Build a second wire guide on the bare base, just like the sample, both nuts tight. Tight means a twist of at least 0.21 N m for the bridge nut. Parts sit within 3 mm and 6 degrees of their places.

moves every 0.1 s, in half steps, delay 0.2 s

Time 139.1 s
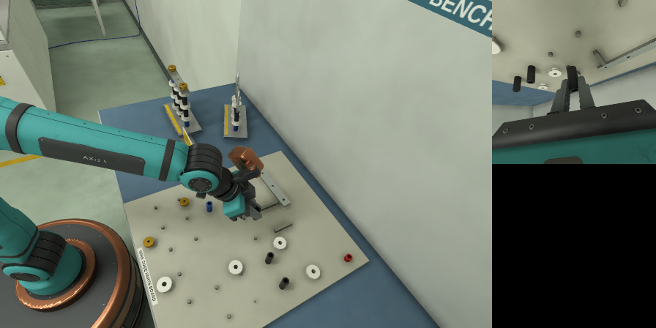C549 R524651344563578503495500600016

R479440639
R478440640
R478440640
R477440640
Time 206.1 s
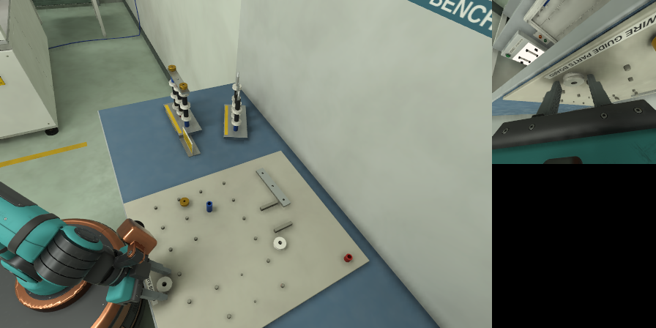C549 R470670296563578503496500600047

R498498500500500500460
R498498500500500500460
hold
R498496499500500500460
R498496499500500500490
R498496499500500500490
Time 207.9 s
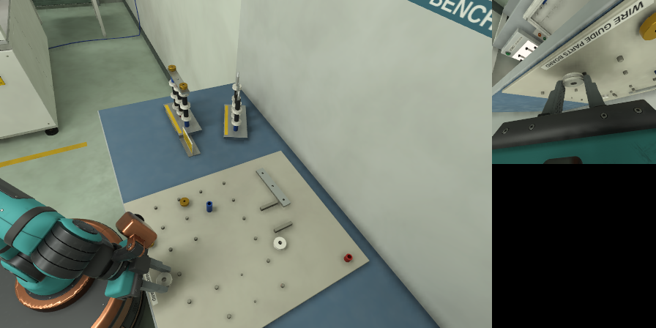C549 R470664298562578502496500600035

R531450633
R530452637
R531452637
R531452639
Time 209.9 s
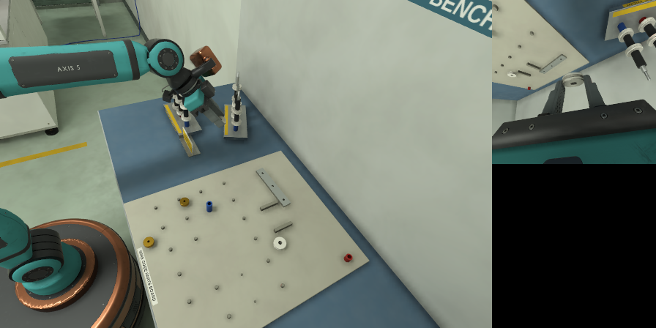C549 R496626403562578503495500600035

R531478637
R530486635
R529494633
R528500627
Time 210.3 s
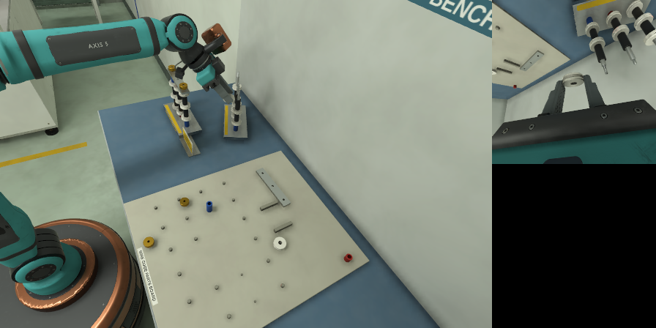C549 R501621424562578503495500600035

R525508615
R521512590
R514512563
R508508533
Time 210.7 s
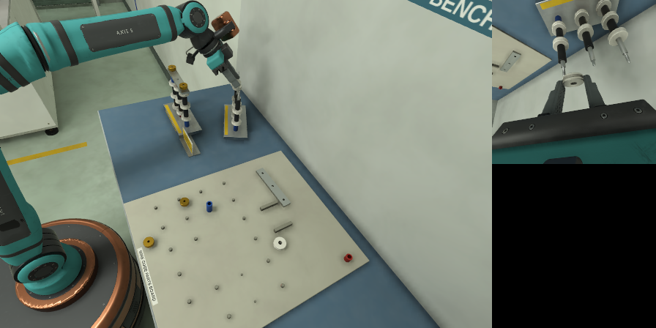C549 R506621447562578503495500600035

R502502516
hold
hold
hold
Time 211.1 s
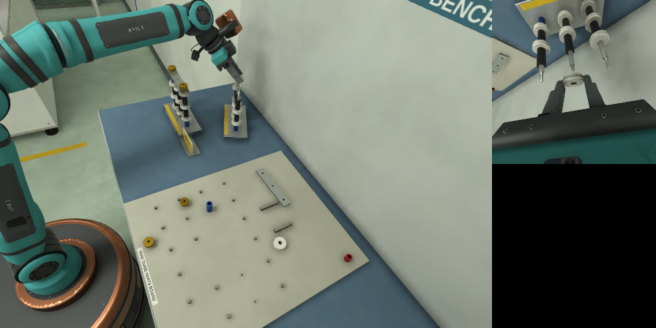C549 R508623453563578503495500600035

hold
R500506498
R498516499
R498528499
R498534499
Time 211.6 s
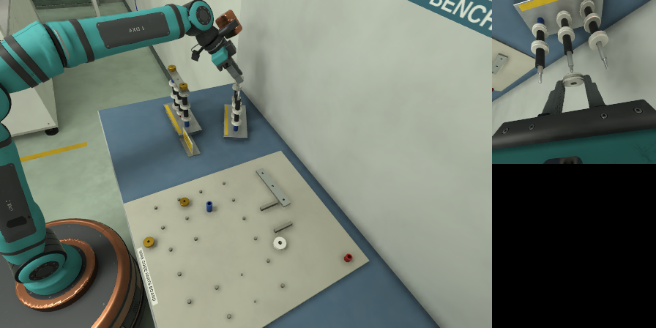C549 R508623454563578503495500600035

R498530499
R500524498
R500512498
hold
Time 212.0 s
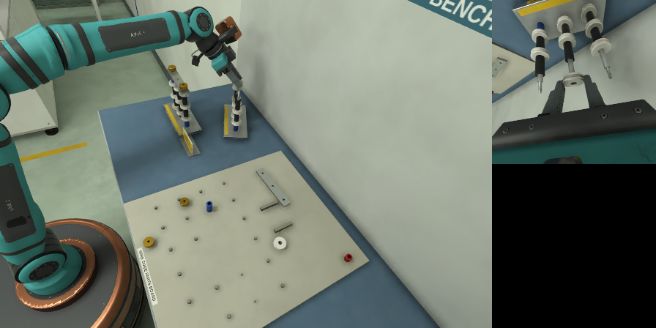C549 R508628454563578503495500600035

R498500499
hold
hold
R500508498
R500518498
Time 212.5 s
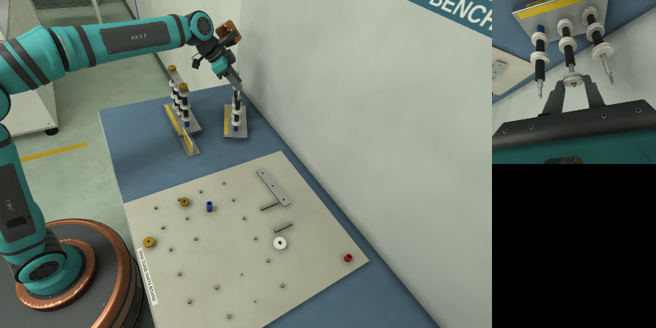C549 R508630454563578503495500600035

R500528498
R498530499
R498522499
R498514499
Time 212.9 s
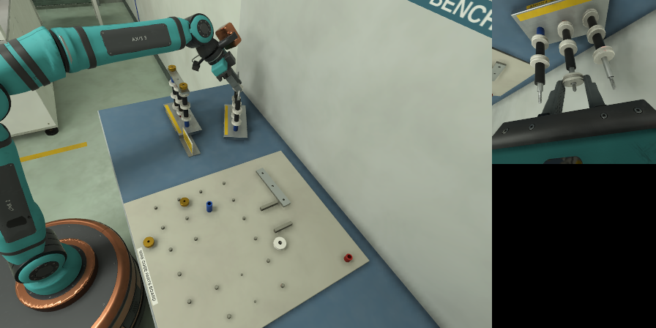C549 R508633454563578503495500600035

hold
R500502498500500500510
R500498498500500500509
hold
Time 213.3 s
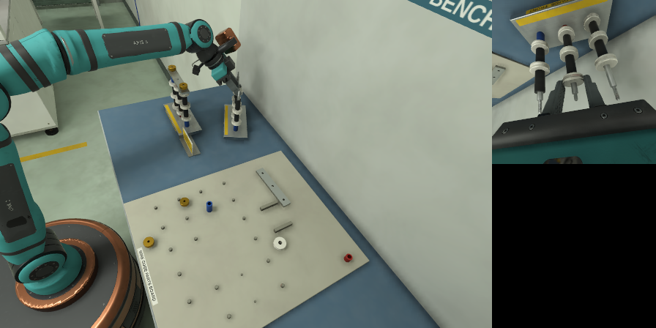C549 R508636454563578503495500600039

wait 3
R487494499
R472488496
R451480483
R437474462
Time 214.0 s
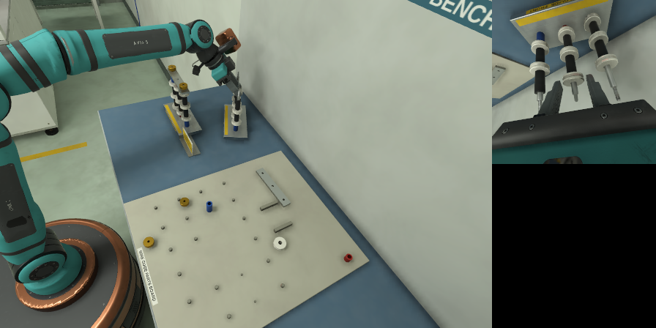C549 R508636454563578503495500600044

R443476428
R459482393
R476488370
R486494357
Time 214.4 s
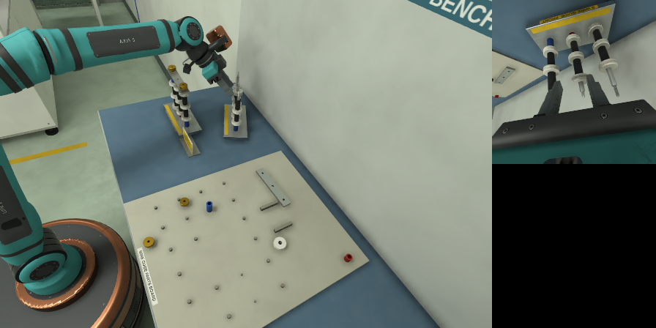C549 R499633447563578503495500600044

R488498355
R488502355500500500497
R488506355
R488510355
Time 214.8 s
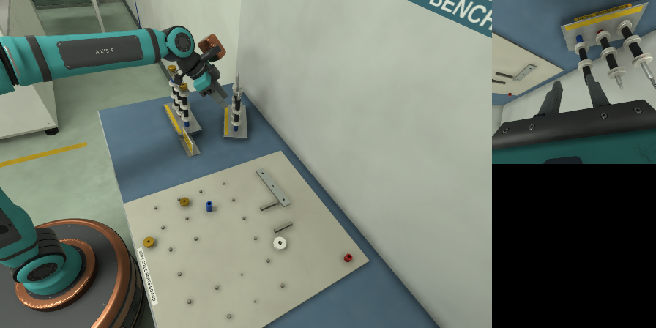C549 R496632425563578503495500600044

R489516355498502500495
R489522357
R489530357
R489534359500500500494
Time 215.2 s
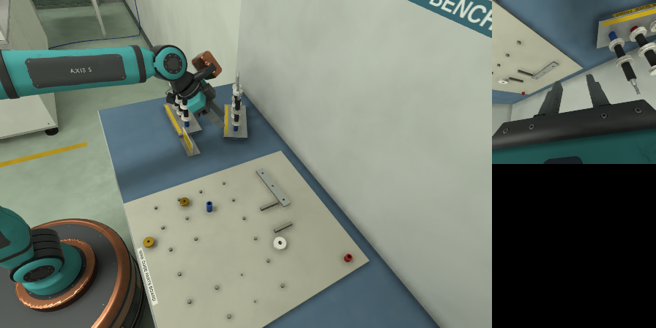C549 R495634405563578504495500600044

R489538361
R489544361500500500497
R489548365
R490552369
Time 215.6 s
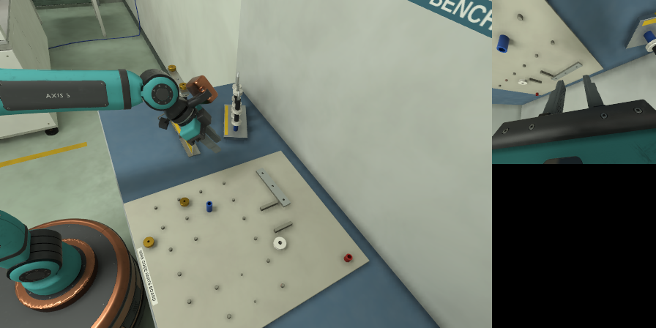C549 R494640380563578504495499600030

R491554379
R492556393
R492548420498502498500
R493536444
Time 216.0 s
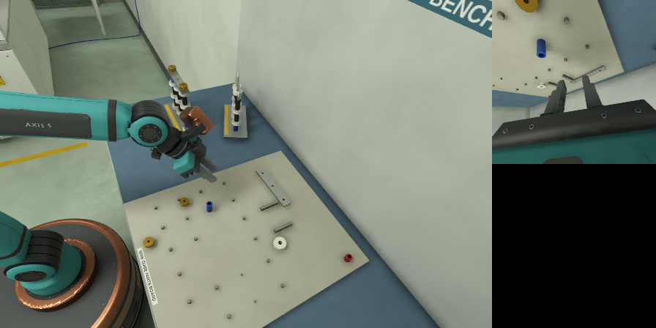C549 R493649359563578504494499600030

R495520468
hold
R499502494
hold
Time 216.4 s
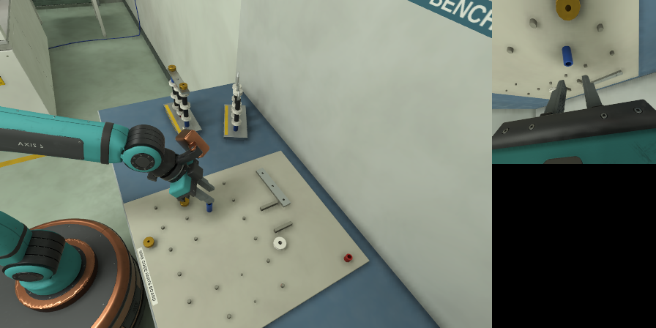C549 R492654351563578503495500600030

hold
hold
R498508499
R498520499
R498540499
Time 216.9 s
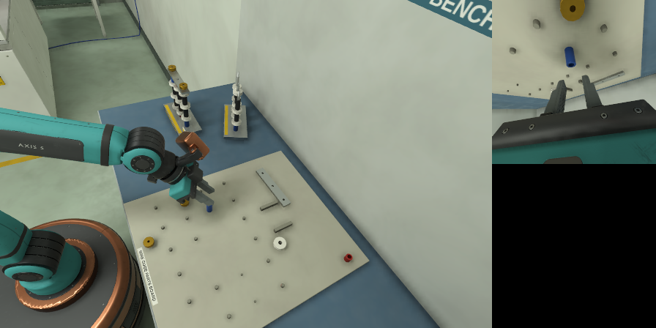C549 R492655350563578503495500600030

R498552500
R498552500
R496544501
R498528500
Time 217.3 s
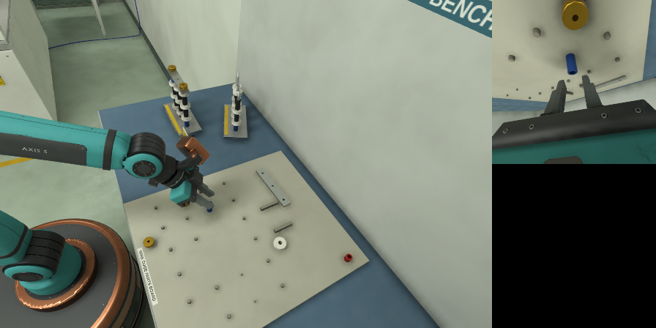C549 R492660350563578503495500600030

R498516499
hold
R498502499
hold
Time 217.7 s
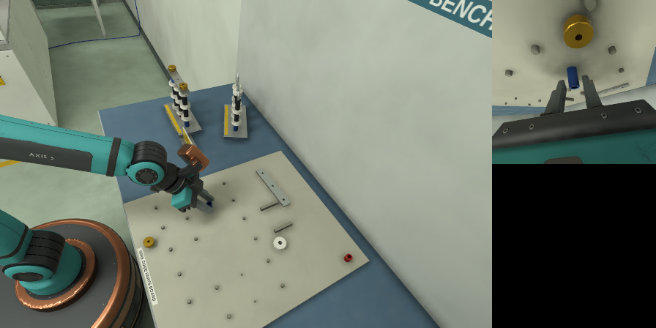C549 R492666350563578503495500600030

R498498500500500500470
hold
hold
hold
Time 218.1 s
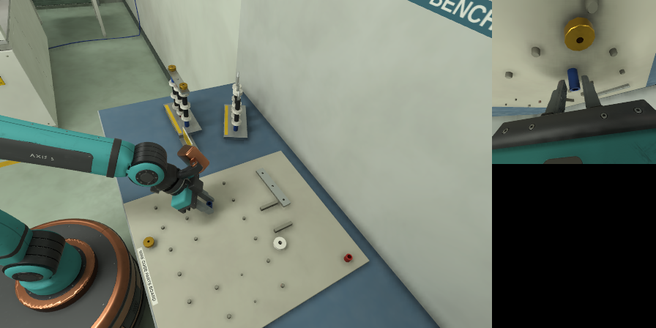C549 R492667350563578503495500600016

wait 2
R498486499
R499472502
R500446515
R502428534
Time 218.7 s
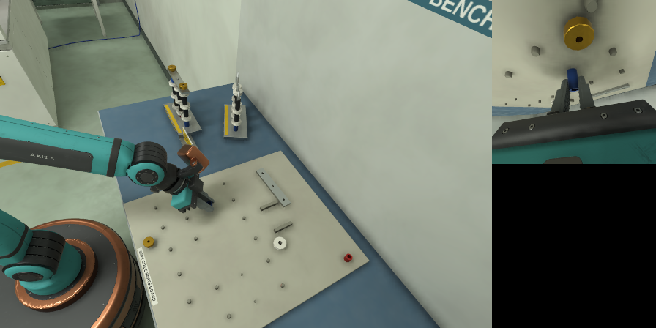C549 R492666350563578503495500600016

R506420565
R511422594
R514428614
R515432624
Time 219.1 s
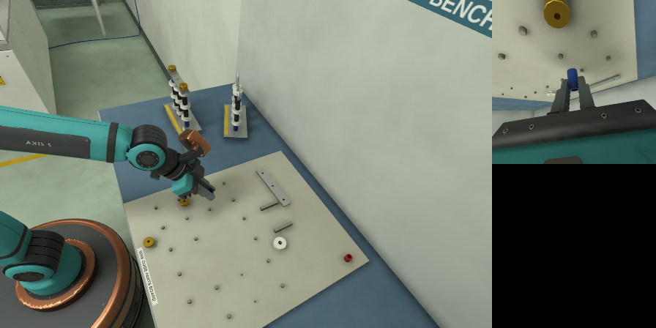C549 R493656356563578502496500600016

R514434627
R515432628
R514432626
R515434628
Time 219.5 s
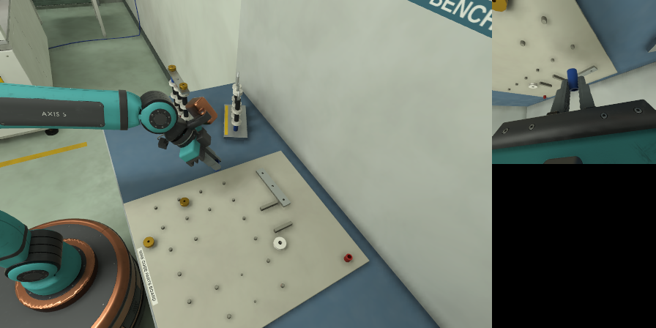C549 R495645376563578502496501600016

R515434628
R515434628
R515432628
R514432626
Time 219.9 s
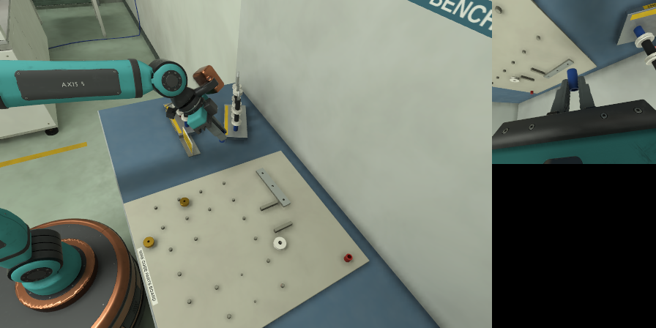C549 R498635396563578502496501600016

R514434626
R514436627
R515440630
R515446632
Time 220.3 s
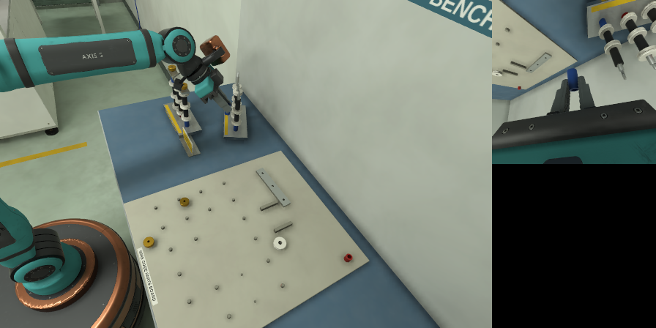C549 R501623419563578502496501600016

R515456632
R515466632
R516478632
R517488630
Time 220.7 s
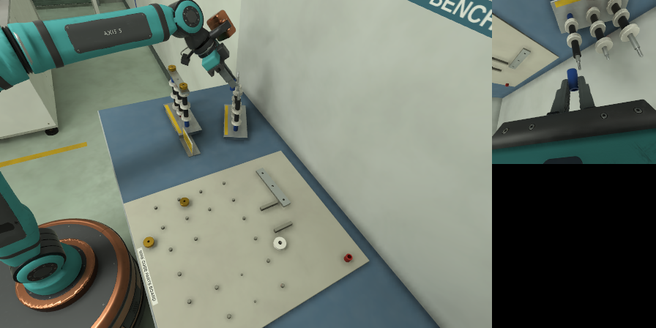C549 R503617437563578502496501600016

R515498624
R513504614
R510510588
R505512561
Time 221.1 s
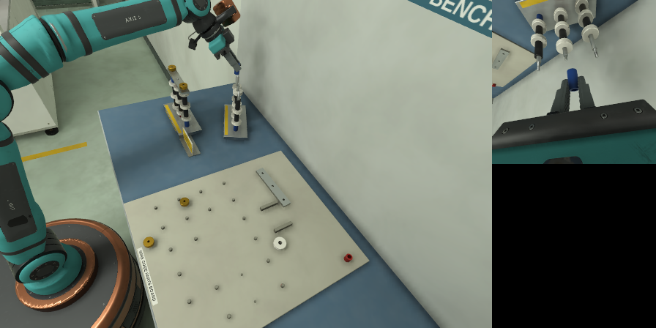C549 R506615458563578502496501600016

R504508532
hold
hold
hold
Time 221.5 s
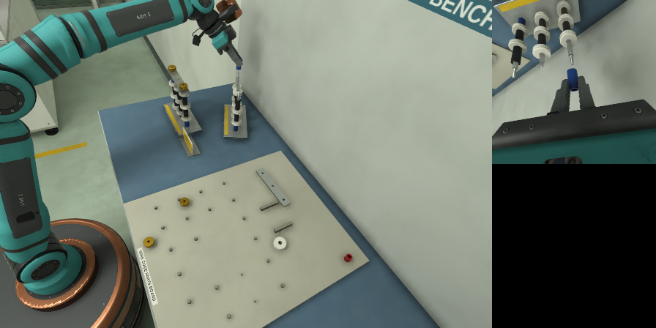C549 R507617468563578502495500600016

hold
R500506498
R500514498
R498526499
R498534499
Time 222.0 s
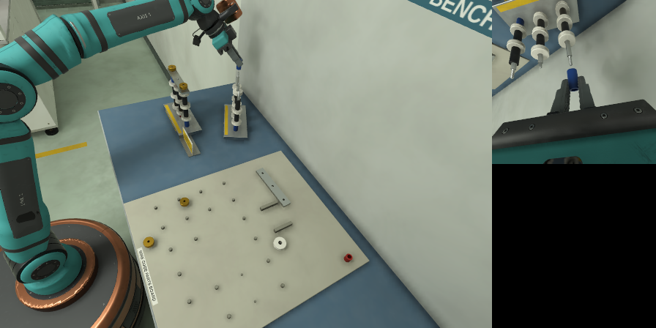C549 R507618469563578503495500600016

R498538499
R500536498
R500530498
R500522498
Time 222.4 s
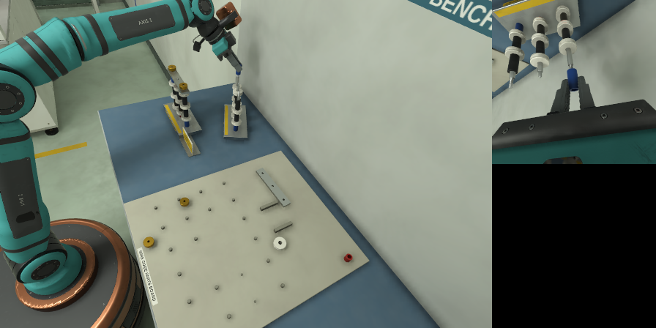C549 R507624469563578503495500600016

hold
R498504499
hold
hold
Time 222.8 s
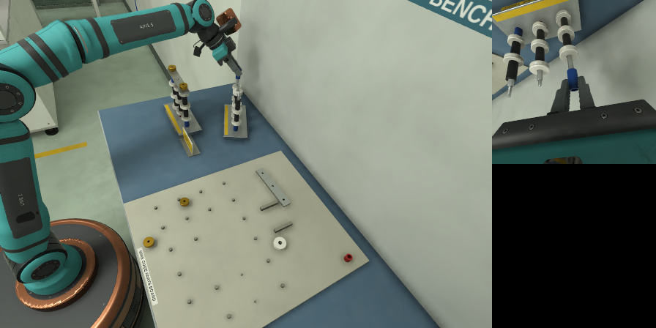C549 R507627469563578503495500600016

hold
R500510498
R500524498
R500536498
R500538498
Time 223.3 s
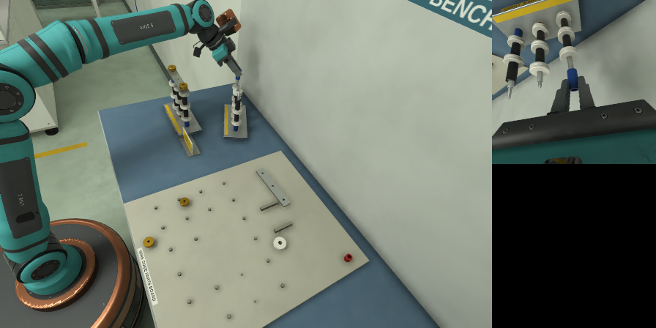C549 R507628469563578503495500600016

R500528498
R500518498
hold
R497502497500500500510
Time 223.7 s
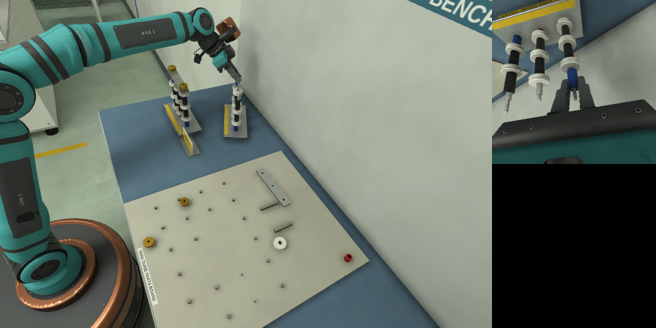C549 R508634469563578503495500600016

R497500497500500500509
hold
hold
R500496498
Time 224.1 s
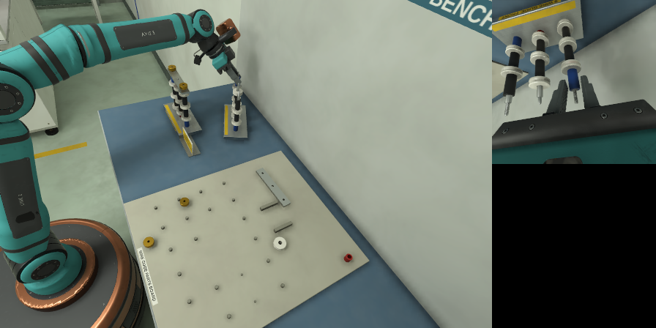C549 R507635469563578503495500600025

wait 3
R500484498
R500468498
R500438498
R502414491
R513416470
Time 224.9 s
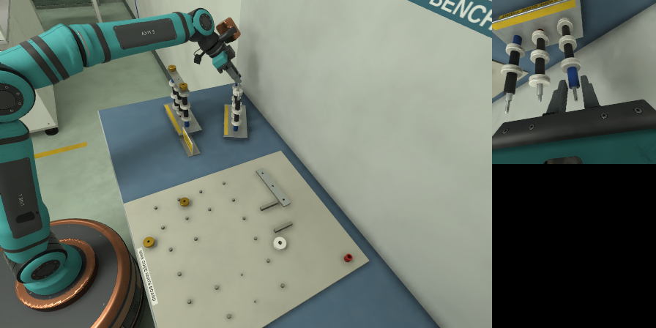C549 R507633469563578503495500600025

R529436443
R546472412
R559500388
R566520374
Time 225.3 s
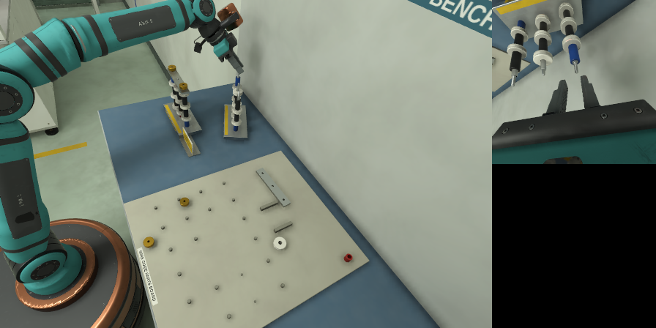C549 R509621465563578503495500600025

R569526370
R568528368
R568528368
R569528368
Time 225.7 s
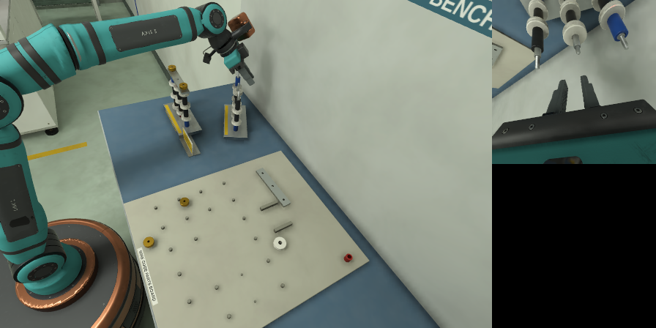C549 R519623447563578503495500600025

R569528368
R569528368
R569528368
R569528368
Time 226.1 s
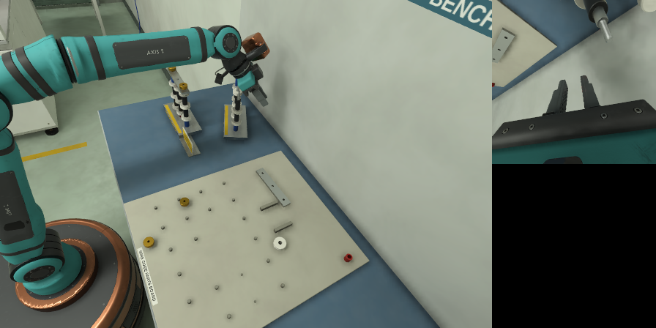C549 R531628426563578503495500600025

R569528368
R568530366
R569530368500500500503
R567528369
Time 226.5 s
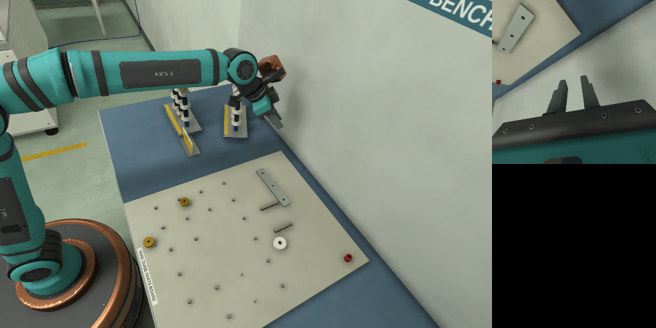C549 R543633403563578503495500600025

R567526369
R567528369
R568528369
R568528369
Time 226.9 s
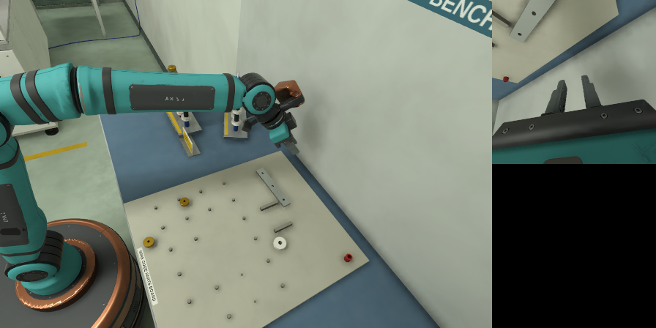C549 R553638385562578504495500600028

R568528369
R568528369
R568528369
R568528369
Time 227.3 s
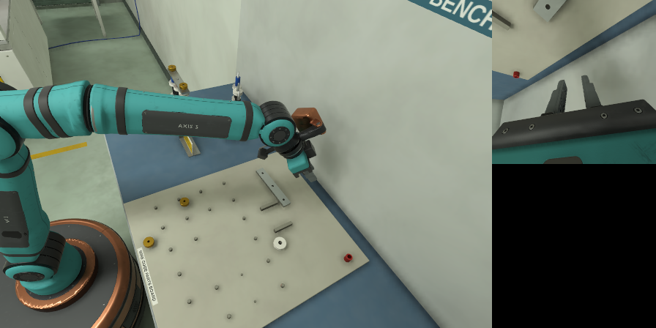C549 R566644361562578504495500600028

R568528369
R568530371
R565532374
R561540383
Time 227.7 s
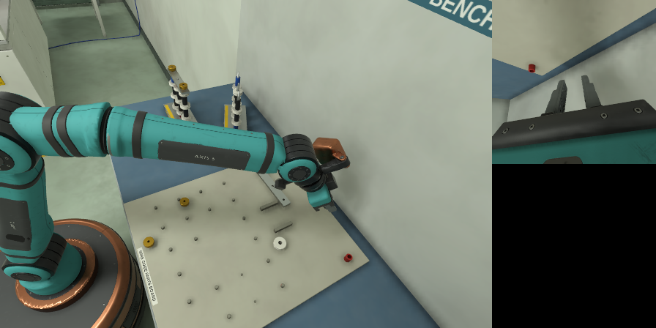C549 R576648343562578504495500600028

R553544395
R541540420
R526532446
R513518470
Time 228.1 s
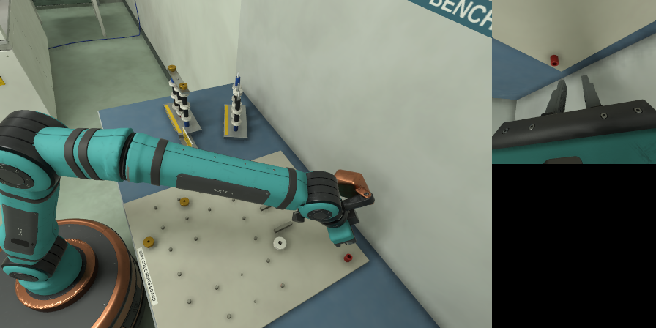C549 R587655322562578503495500600028

hold
hold
hold
hold
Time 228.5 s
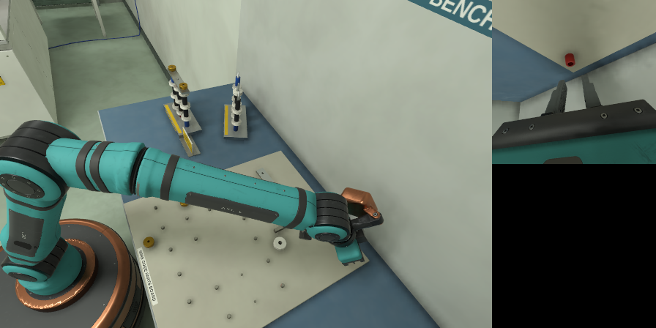C549 R590659317562578503495500600028

hold
hold
R496496501
R497494503
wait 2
R496496501
hold
